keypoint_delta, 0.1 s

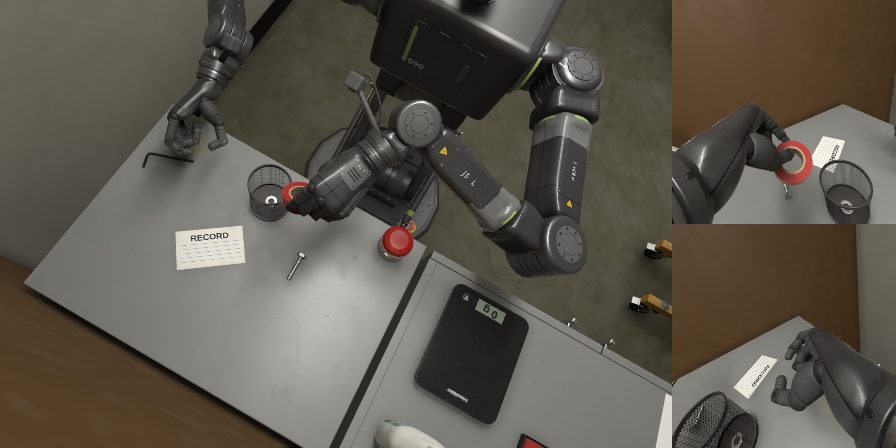R -141 762 381, 28 48 -83, -92 -11 -37, 15, tips 17 26 106, 17 69 108, 6 43 74, -10 40 66, -22 39 59. L 29 667 261, -55 83 -10, 49 41 77, 1, tips 15 -36 124, 16 -57 126, 7 -45 63, -10 -43 56, -22 -42 51. Camera 853, 13 94 32, 99 -14 0

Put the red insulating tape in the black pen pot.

R500500500504500502496499498t500500500i500500500m500500500r500500500l500500500 L465511543499497486501499495t503481493i503517493m500500500r500500500l501501501
